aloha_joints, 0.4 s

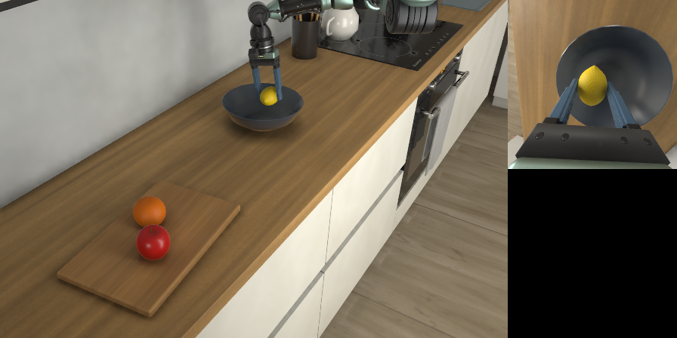R joints 54 83 -102 91 -89 86 -62, 459 -56 107, -19 3 -98, 97 17 -19, 52. Torso joints 730. Camera -312 1194 845, 46 -69 -56, -83 -55 0
[0.943, 1.452, -1.773, 1.591, -1.551, 1.509, -1.084, 0.65, 0.730]

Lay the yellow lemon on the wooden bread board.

[0.938, 1.476, -1.749, 1.621, -1.524, 1.532, -1.055, 0.59, 0.730]
